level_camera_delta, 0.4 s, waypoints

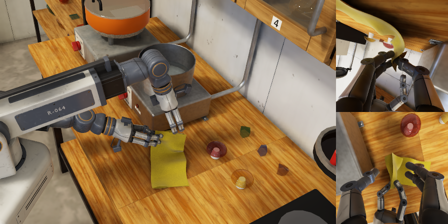R 67 838 903, 28 96 8, 29 0 -96, 58, tips 0 -38 145, 12 37 147, -12 37 146. L 16 894 880, 95 30 3, -11 27 96, 0, tips 0 11 145, 12 -2 146, -12 -2 146. Camera 967, 4 66 75, 100 -6 0

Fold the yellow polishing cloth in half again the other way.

R500500500500500500501t500500500i500500500m500500500 L501497496508504498500t500485492i500512493m500511494
